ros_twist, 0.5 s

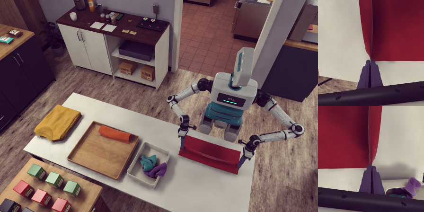R 479 -264 99, 40 12 -91, 91 -8 40, 3. L 483 200 100, 40 -13 -91, -92 -4 -39, 3. Base. Camera 1395 -118 1721, -60 -23 -77, -35 94 -1

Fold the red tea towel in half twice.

right_twist: {linear: {x: -0.124, y: 0.004, z: -0.020}, angular: {x: 0.18, y: -0.30, z: -0.06}}
right_gripper: {position: 0.002}
left_twist: {linear: {x: -0.119, y: 0.007, z: -0.019}, angular: {x: -0.19, y: -0.29, z: 0.05}}
left_gripper: {position: 0.000}
cmd_vel: {linear: {x: 0.000, y: 0.000}, angular: {z: 0.000}}
